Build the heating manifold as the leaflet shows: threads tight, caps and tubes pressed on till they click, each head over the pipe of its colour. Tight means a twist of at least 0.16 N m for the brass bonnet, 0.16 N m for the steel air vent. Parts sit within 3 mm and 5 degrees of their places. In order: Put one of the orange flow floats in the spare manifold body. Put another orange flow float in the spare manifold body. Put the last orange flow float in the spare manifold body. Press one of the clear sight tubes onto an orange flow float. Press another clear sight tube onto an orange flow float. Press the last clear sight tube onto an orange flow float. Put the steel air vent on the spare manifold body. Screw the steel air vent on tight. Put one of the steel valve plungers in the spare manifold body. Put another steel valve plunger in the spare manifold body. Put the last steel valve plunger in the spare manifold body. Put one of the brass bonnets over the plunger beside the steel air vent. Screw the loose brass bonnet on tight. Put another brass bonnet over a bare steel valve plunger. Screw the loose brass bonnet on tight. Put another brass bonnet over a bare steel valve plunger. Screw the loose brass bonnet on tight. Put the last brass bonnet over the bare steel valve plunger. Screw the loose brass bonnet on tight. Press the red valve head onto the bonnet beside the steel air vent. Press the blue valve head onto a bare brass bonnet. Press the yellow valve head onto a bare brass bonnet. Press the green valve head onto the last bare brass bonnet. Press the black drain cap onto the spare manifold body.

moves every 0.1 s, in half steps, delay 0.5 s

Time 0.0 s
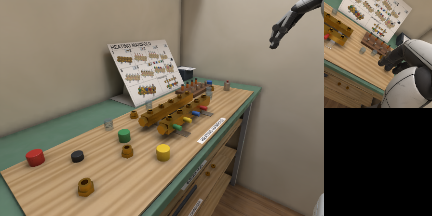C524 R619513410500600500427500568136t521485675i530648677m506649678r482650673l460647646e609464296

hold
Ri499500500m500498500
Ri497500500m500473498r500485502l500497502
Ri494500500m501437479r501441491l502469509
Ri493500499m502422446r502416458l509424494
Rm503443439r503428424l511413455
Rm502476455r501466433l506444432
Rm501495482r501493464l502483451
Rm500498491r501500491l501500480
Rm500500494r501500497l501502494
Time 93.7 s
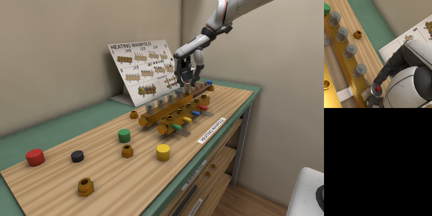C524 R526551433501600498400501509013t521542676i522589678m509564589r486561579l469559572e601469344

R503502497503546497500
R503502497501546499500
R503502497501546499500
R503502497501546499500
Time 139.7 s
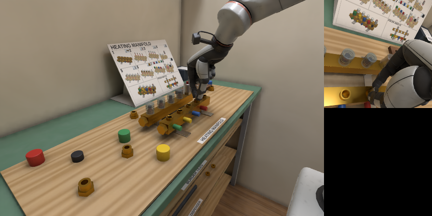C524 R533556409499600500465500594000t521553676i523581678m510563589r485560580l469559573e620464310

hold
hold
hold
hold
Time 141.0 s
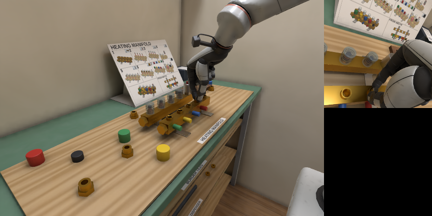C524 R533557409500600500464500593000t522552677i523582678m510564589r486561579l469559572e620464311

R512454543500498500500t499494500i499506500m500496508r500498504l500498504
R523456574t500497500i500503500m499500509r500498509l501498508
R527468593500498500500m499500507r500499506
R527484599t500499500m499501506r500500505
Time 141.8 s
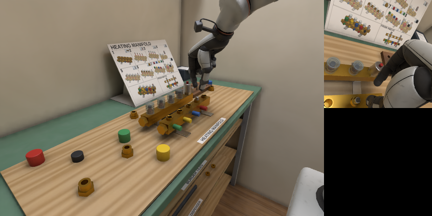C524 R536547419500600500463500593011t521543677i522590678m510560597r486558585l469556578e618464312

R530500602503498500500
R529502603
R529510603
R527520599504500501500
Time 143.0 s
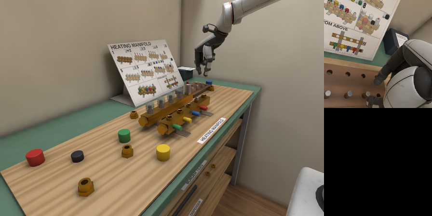C524 R553552482500600499459501591013t522542677i522591678m509562605r486557594l469555585e601474357

hold
hold
hold
hold
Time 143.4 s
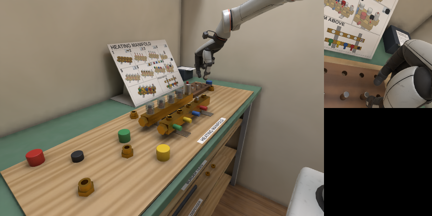C524 R554556485500600500459500591013t522542677i522591678m509562605r486557594l469555585e601475359

hold
R501498496
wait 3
R500516497
R500532497
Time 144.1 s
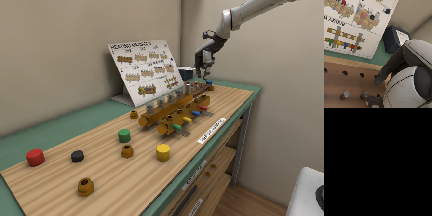C524 R553556484500600500459500591013t522542677i522591678m509562605r486557594l469555585e601475359

R499542499
R501536499
R503524497
R503506497
R500500497
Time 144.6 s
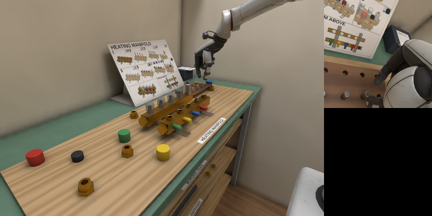C524 R553557484500600500459500591013t522542677i522591678m509562605r486557594l469555585e601475359

hold
hold
hold
Rt500503500i500498500
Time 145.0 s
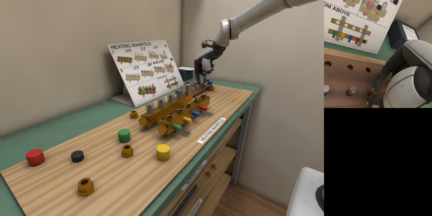C524 R553565484500600500459500591013t522542677i522591678m509562605r486557594l469555585e600476360

Rt500505500i500496500
hold
Rt500505500i500496500
Rt500504500i500496500
Rt500504500i500496500
Rt499504500i500496500
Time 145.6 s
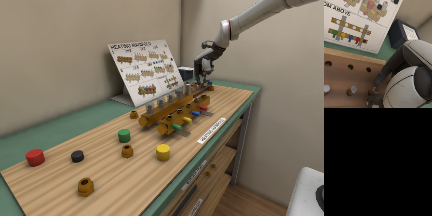C524 R553566484500600500459500591012t522543677i522591678m509562605r486557594l469555585e600476360

Rt499504500i500496500
R501494499t499500500i500498500
R501478499t501505498i501495498m500500499r500500499l501500499
R500454497t502511496i502490496m500499495r500500496l501501496
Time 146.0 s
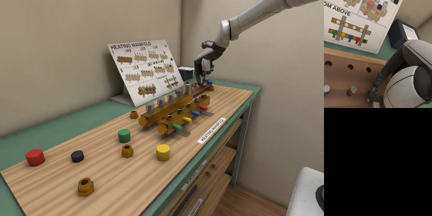C524 R553566484500600500459500591004t522549677i522586678m509562605r486557594l469555585e600476360

R497424492t502516495i502486495
R493406483m500500495r500500496l501501496
R485412460t502514496i502487496m500500495r500500496l501501496
R478430435500498500500r500500496
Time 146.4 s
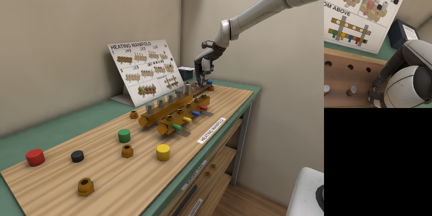C524 R553565484500600500459500591000t521551677i522583679m509562606r486557594l469555585e600475360

R472462414m500500496r500501496l500501497
R467484401499498499500m500500496r500501496l500501497
R467498396499496499500
R467502396m500500496r500501496l500501497
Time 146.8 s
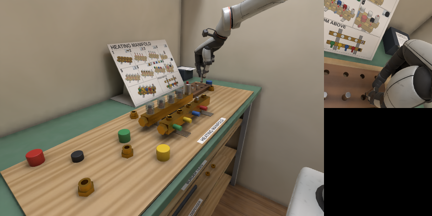C524 R552551482500600501459499591000t521553676i523582678m509562601r486557590l470556581e601473356

R468502394497498500500m500500496l500501497
R467500396
R467500396496498499500m500501497r499502498l500501498
R466500397496496499500
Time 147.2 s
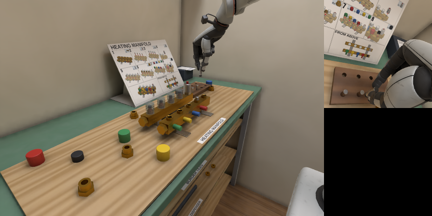C524 R547542465500600501458499591000t522553676i523582678m509562596r486558585l470558577e604467341

R466500400
R465500401497498500500
R466502397497498500500
R469504397
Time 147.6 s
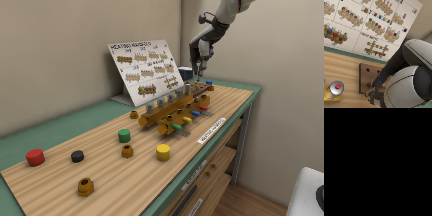C524 R539542443500600502457498590000t522553676i523582678m509562591r486558581l469559573e609464325

R472512405497498500500
R476520422497496500500
R483524447
R490522472
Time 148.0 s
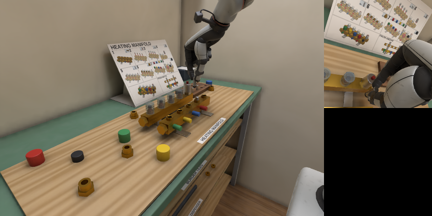C524 R532542421500600502455499589000t522553676i523582678m509563589r486560580l469560572e616464314

R497516489
hold
hold
hold
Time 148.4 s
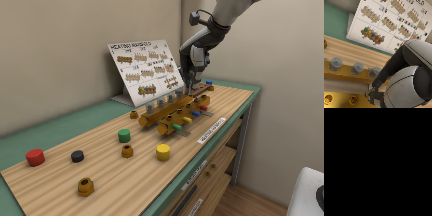C524 R526544401500600502454498589000t522553676i523582678m509563589r486560580l469560572e624465308

hold
hold
R501500501
hold
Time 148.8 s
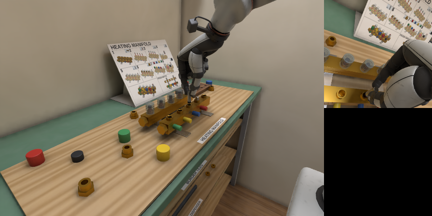C524 R524548397500600501454499589000t522553676i523582678m509563589r486560580l469560572e625465309

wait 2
R500500503
R500504503
R500506503
R500508500
R500508500
R503510500
